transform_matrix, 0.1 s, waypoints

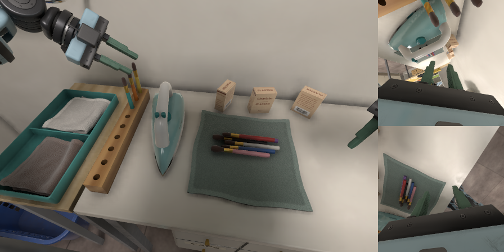R 420 -285 1011, 0 0 -100, -79 -62 0, 56. L 591 221 1047, 19 -78 -60, 80 -23 55, 30. Base. Head 9 49. Camera 200 12 1285, 65 10 -75, 15 -99 0
right matrix: 0.619 -0.785 0.001 0.420 -0.785 -0.619 0.002 -0.285 -0.001 -0.002 -1.000 1.011; gripper: 0.056
left matrix: 0.568 0.800 0.192 0.591 0.584 -0.227 -0.779 0.221 -0.580 0.555 -0.596 1.047; gripper: 0.030
base: 0.000 0.000 0.000
head: 0.152 0.849

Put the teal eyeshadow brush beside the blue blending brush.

right matrix: 0.613 -0.790 0.003 0.420 -0.790 -0.613 0.002 -0.285 0.000 -0.004 -1.000 1.011
left matrix: 0.450 0.865 0.221 0.601 0.606 -0.114 -0.787 0.248 -0.656 0.488 -0.576 1.044
base: 0.000 -0.001 0.000
head: 0.154 0.849
